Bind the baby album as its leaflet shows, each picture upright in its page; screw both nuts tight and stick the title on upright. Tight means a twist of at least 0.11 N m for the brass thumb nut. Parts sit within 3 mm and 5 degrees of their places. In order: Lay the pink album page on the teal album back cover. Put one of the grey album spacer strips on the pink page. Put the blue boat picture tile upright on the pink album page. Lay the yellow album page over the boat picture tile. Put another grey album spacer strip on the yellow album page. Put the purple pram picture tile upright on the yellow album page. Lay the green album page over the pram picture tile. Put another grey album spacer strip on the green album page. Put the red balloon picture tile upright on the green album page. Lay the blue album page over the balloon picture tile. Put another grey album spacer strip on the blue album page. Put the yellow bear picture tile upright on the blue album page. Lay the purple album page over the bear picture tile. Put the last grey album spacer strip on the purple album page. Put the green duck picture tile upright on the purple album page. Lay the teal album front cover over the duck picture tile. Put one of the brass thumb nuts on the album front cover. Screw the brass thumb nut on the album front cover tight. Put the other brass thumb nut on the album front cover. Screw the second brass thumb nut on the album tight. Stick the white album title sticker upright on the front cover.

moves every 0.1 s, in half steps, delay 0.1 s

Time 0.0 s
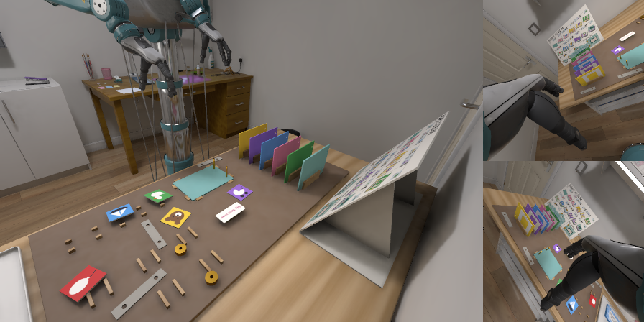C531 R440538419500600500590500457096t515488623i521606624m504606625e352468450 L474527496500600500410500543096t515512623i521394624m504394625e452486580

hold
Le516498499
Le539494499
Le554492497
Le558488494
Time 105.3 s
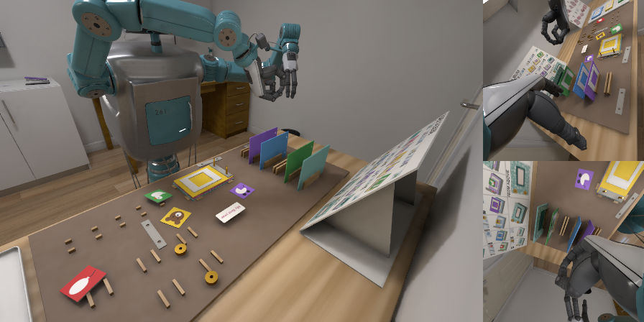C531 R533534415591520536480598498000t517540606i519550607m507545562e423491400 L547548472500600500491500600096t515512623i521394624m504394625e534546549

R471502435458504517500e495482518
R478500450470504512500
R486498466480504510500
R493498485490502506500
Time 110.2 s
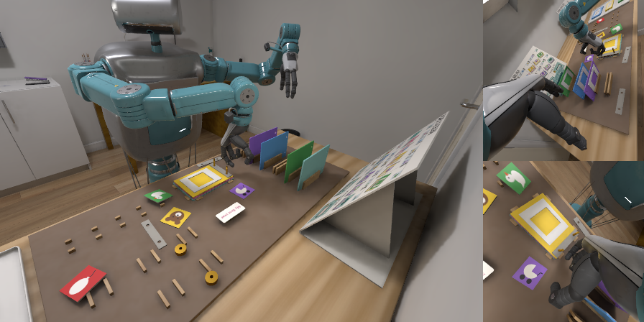C531 R503589397538586466436551557036t515511613i515583614m506543574e436542389 L547548472500600500491500600096t515512623i521394624m504394625e534546549

R517508463543608490500e484540489
R512514462544600498500e481538493
R507518462544592503500e485536491
R502518466541580505500e483532492
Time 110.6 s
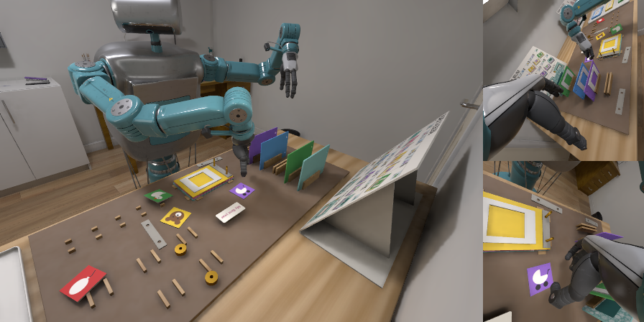C531 R507591388515595474513524596036t515511613i515583614m506543574e433550388 L547548472500600500491500600096t515512623i521394624m504394625e534545549

R500516469536568508500e485524495
R498516475530554507500e488522496
R498514482523540507500e491518496
R498508489515524505500
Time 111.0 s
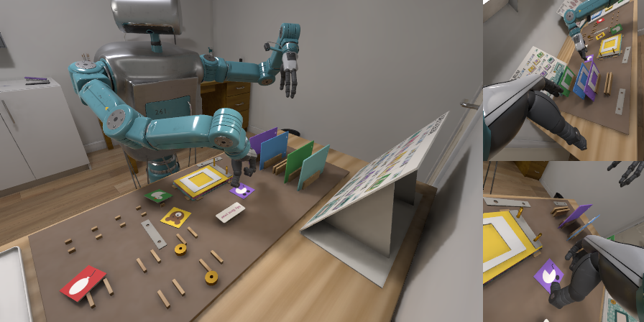C531 R506595383502600496556503583036t515511613i515583614m506543574e430556386 L547548472500600500491500600096t515512623i521394624m504394625e534545549

R500504496506510501500
hold
R500500500500500500500
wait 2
R501510502
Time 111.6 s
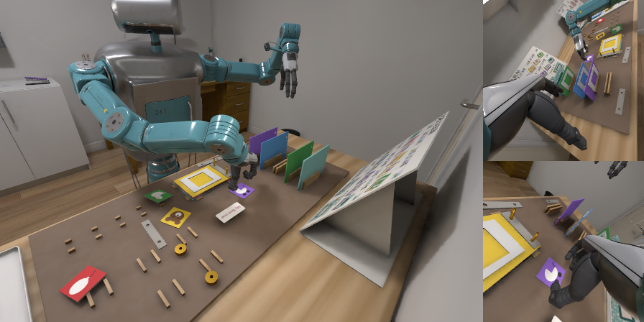C531 R506596382500600500562500578036t515511613i515583614m506543574e429557386 L547548472500600500491500600096t515512623i521394624m504394625e534545549

R500526500
R500534500
R500532500
R500526500
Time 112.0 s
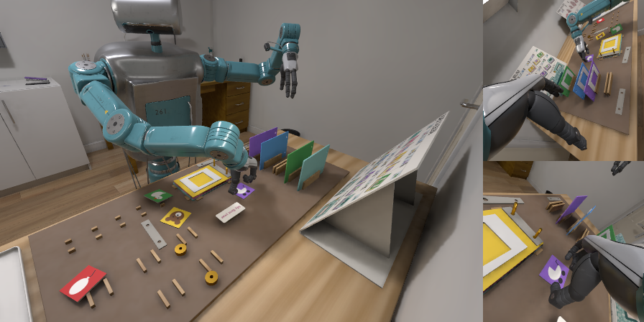C531 R506600382500600500562500578036t515511613i515583614m506543574e429559387 L547548472500600500491500600096t515512623i521394624m504394625e534545549

R500520500
R500518500
hold
Rt499500500i500499500
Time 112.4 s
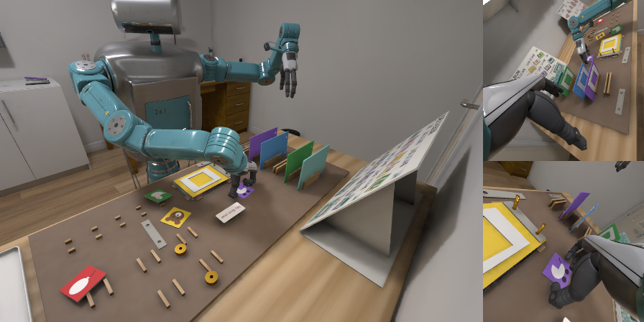C531 R506602382500600500562500578037t516511612i515583613m506543574e429560387 L546548472500600500491500600096t515512623i521394624m504394625e534545549

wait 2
Rt499502498i500498497
Rt501506495i501495495
Ri501494495
Rt501505497i501495497
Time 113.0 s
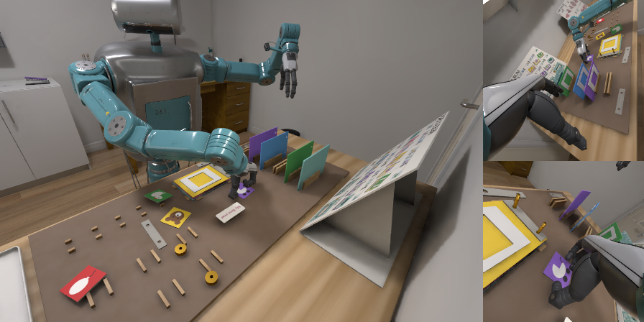C531 R506604382500600500562500578032t516514608i516579609m506543574e429560387 L547548472500600500491500600096t515512623i521394624m504394625e534546549

Rt500501500i500499500
Rt499503500i500496500m500500499
Rt500504500i501494500m501500497
R498500501
R500494500m500500497
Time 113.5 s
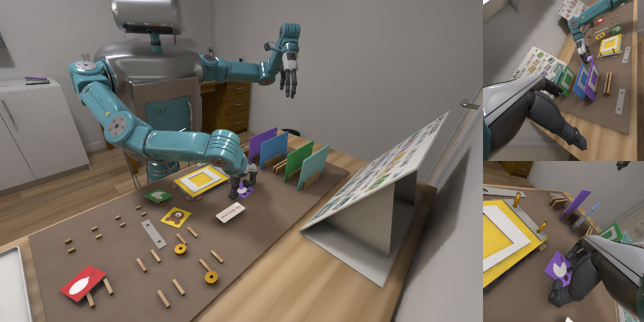C531 R506604382500600500562500578031t516515608i516580608m506543572e429560387 L547548472500600500491500600096t515512623i521394624m504394625e534545549

R500488500t500505499m500500497
R500482500
R500476500t500507499i500493499m500500497
R500472500
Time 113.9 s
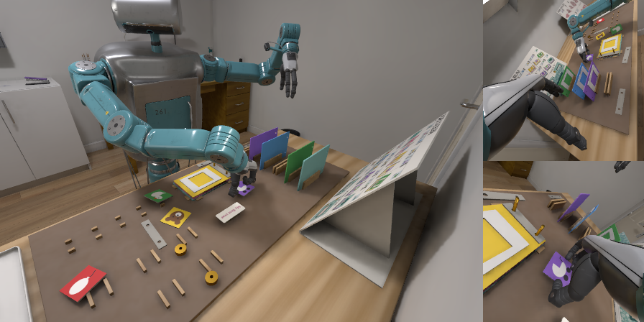C531 R506601382500600500562500578031t516515608i516579609m506543569e429559387 L547548472500600500491500600096t515512623i521394624m504394625e534545549

R500480500m500500497
R500492500
Ri501493498m500500497
hold
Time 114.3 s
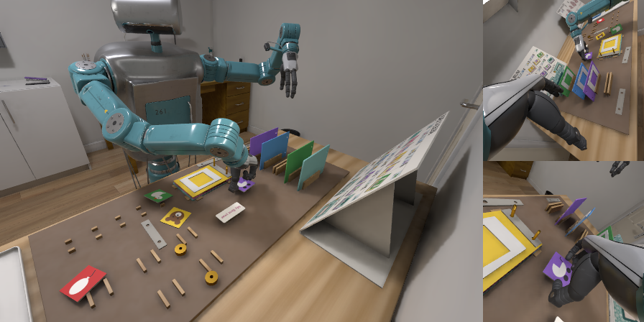C531 R506598382500600500562500578031t516515608i515579609m506543566e429558386 L547548472500600500491500600096t515512623i521394624m504394625e534545549

R498498501
R492482503m500501498
R483460503500496500500
R468454509500484500500
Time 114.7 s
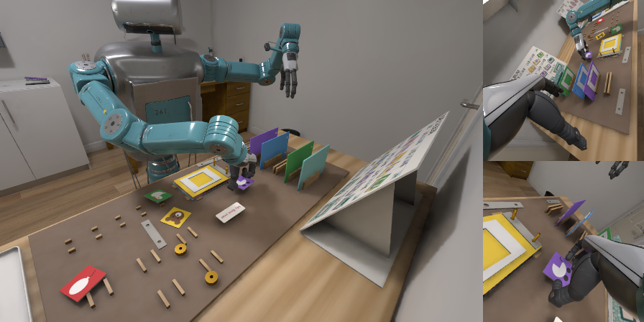C531 R505595383500600500562500579031t516515608i516579609m506544564e428558385 L547548472500600500491500600096t515512623i521394624m504394625e534545549

R454460513500470500500
R447474514501464502500e478492481
R447486514501462502500e476486477
R447494514501462502500e476492480
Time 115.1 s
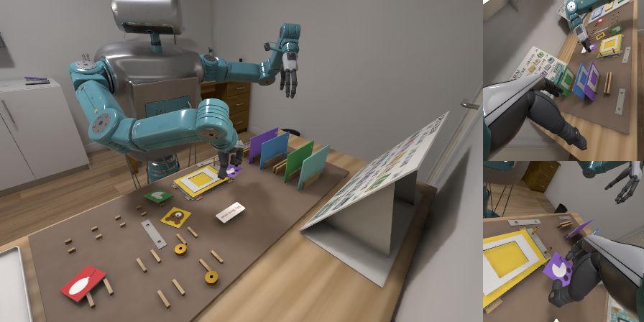C531 R495587385500600500544500590031t516515608i516579609m506544563e424557381 L547548472500600500491500600096t515512623i521394624m504394625e534545549

R446498515501462502500
R447500517501462502500e479500485
R449502516502462503500e478490483
R452500514502462503500e480480484
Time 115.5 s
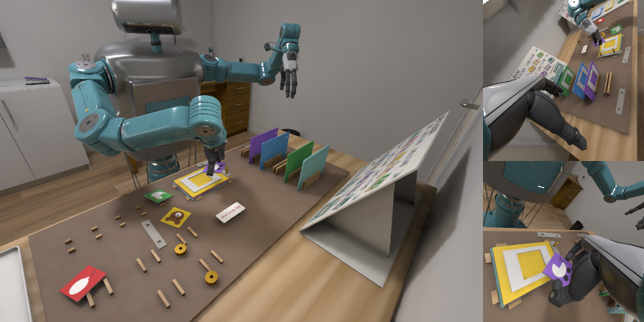C531 R485587388500600500520501598031t516515608i516579609m506544563e418556377 L547548472500600500491500600096t515512623i521394624m504394625e534545549

R457500510501462502500e483476485
R466500510501462502500e493472488
R474500507501462502500e501468494
R483500506501462502500e510466501
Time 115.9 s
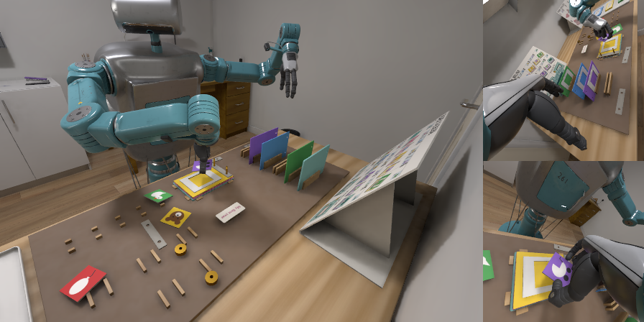C531 R475587391498600500488500599031t516515608i516579609m506544563e415551374 L547548472500600500491500600096t515512623i521394624m504394625e534546549

R490500504501462502500e520464506
R497502502499462503500e525464510
R500500500499464503500t499506499m500501500e527464514
R500498500498464501500e528466515
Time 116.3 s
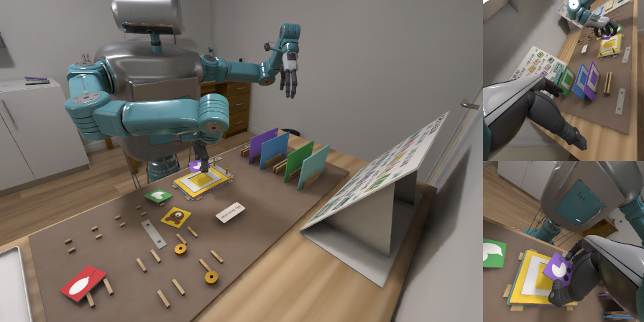C531 R473587391497600499461499592031t516515608i516579609m506544563e418544375 L547548472500600500491500600096t515512623i521394624m504394625e534546549

R500498500500462500500e527466516
R500500500500462500500e525466517
R500500500498464501500e526468519
R500500500498464501500e524470520
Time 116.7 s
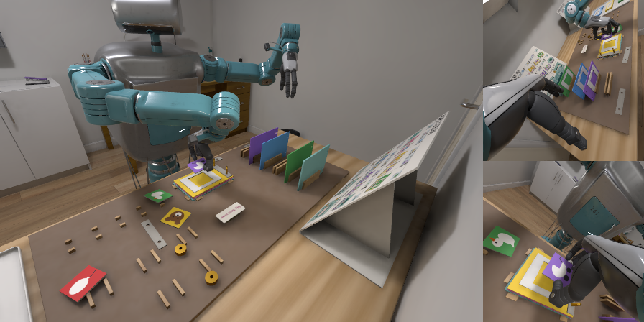C531 R473587391497600498437499578032t515515608i516579609m506545563e424537378 L547548472500600500491500600096t515512623i521394624m504394625e534546549

R500500500498462501500
R500500500498462501500e523480518
R501500502498462501500e517472520
R501500502498464501500e517472520
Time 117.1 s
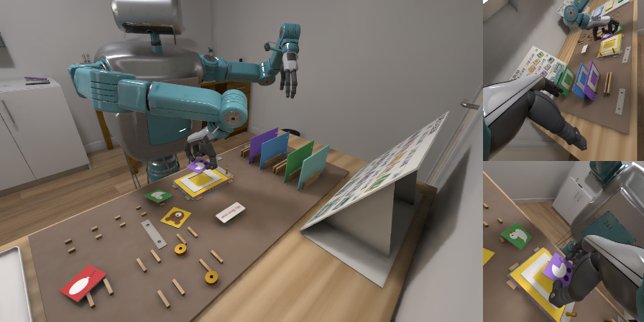C531 R473587391497600497418499557032t515515608i516579609m506545563e428531382 L547548472500600500491500600096t515512623i521394624m504394625e534546549

R500500500498464501500
R500500500498462501500
R500500500500462500500e508480514
R498500501500462500500
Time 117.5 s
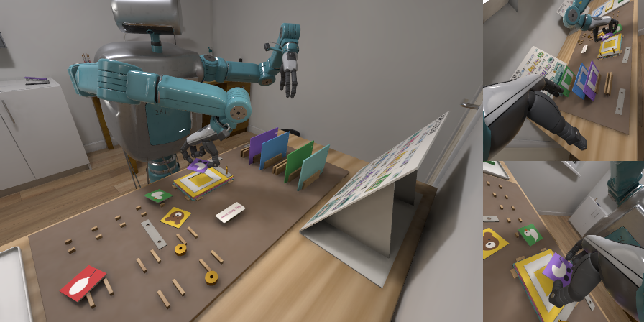C531 R473587391497600495405499532032t515515608i516579609m506545563e431527386 L547548472500600500491500600096t515512623i521394624m504394625e534546549

R498500501498462501500
R500502500498464501500
R500502500498464501500
R500506500497462499500
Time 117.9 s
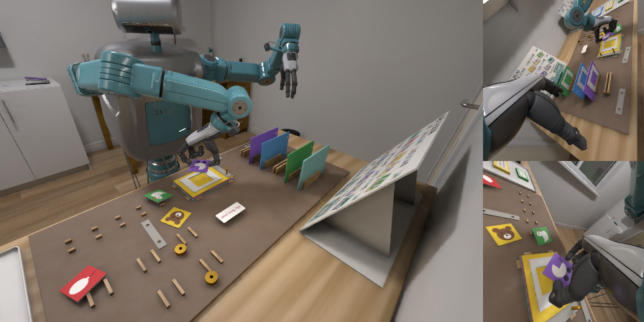C531 R473587391498600494400499505032t515515608i516579609m506545563e433524388 L547548472500600500491500600096t515512623i521394624m504394625e534545549

R501508502499462498500e499486503
R501510502500464500500
R498512501498464501500
R498514501500462500500
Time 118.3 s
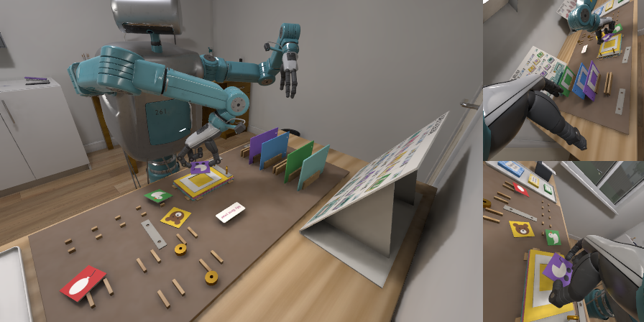C531 R473589391500600493403499477032t515515608i516579609m506545563e433522388 L547548472500600500491500600096t515512623i521394624m504394625e534546549

R498514501500462500500
R498516501499464498500
R498516501497464499500
R500516500497464499500
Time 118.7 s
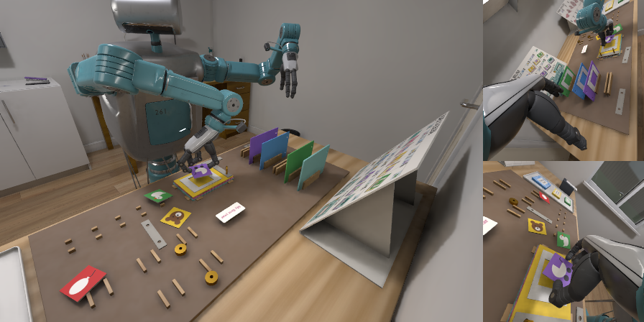C531 R473592392503600493413499451032t515515608i516579609m506545563e431521387 L547548472500600500491500600096t515512623i521394624m504394625e534545549

R500514500500464500500
R500512500500470500500
R499512503500476500500
R499508503500486500500
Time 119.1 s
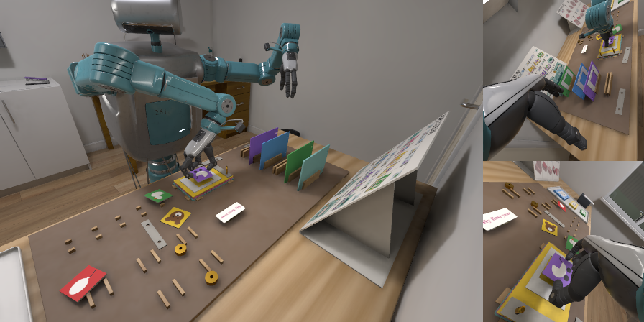C531 R473595392504600493427498431032t515515608i516579609m506545563e430520386 L547548472500600500491500600096t515512623i521394624m504394625e534545549

R500504500
hold
hold
R497508499499502498500
R496514500500504496500
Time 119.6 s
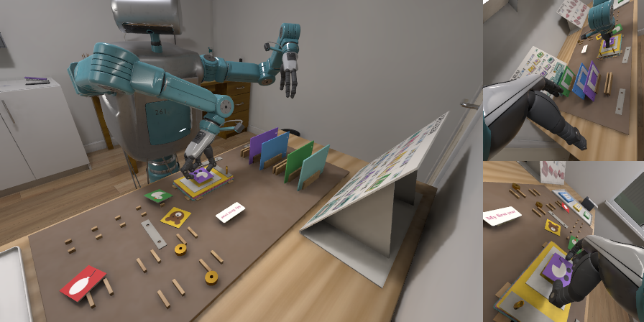C531 R473596392505600493430498428032t515515608i516579609m506545563e430521386 L547548472500600500491500600096t515512623i521394624m504394625e534545549

R497516499
R499512498499500498500
R501508497
hold
